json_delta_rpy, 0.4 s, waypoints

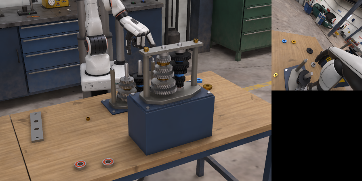R 444 202 1072, 1 0 -100, 55 83 0, 92, tips 22 10 177, 34 122 178, 9 123 178, -14 57 94, -30 55 85. Base. Camera 2159 -73 1676, -90 13 -43, 16 99 -2

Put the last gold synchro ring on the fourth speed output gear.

{"arm": {"position": {"x": -6.4, "y": 36.5, "z": 2.8}, "rotation": {"roll": 0.2, "pitch": 0.3, "yaw": -0.8}, "grip": 0.58, "thumb": {"thumb_x": 0.0, "thumb_y": 5.5, "thumb_z": 0.0}, "index": {"index_x": 0.0, "index_y": -5.5, "index_z": 0.0}, "middle": {"middle_x": 0.0, "middle_y": -6.5, "middle_z": 0.0}, "ring": {"ring_x": -0.1, "ring_y": -0.1, "ring_z": 0.1}, "little": {"little_x": 0.3, "little_y": 0.0, "little_z": -0.1}}, "base": {"forward": 0.2, "left": 0.0, "turn_left": 0.0}}
